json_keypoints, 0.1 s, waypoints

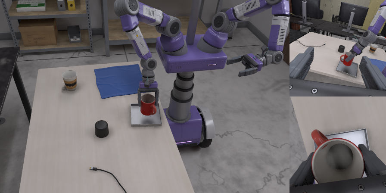R 337 -339 116, 41 -5 -91, -12 -99 1, 82. L 410 70 369, 14 -99 -10, -99 -14 1, 94. Camera 1356 -605 1084, -73 18 -66, 20 98 5
{"right": {"points": [288.1, -332.5, 225.9, 342.9, -288.0, 116.2, 331.1, -389.4, 116.7]}, "left": {"points": [393.6, 188.3, 381.7, 353.5, 62.2, 369.7, 466.4, 77.9, 368.7]}}

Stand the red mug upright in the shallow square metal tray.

{"right": {"points": [274.5, -335.9, 184.4, 328.6, -296.1, 74.8, 318.2, -387.5, 75.1]}, "left": {"points": [393.6, 188.1, 381.9, 353.5, 62.0, 369.9, 466.4, 77.8, 368.9]}}
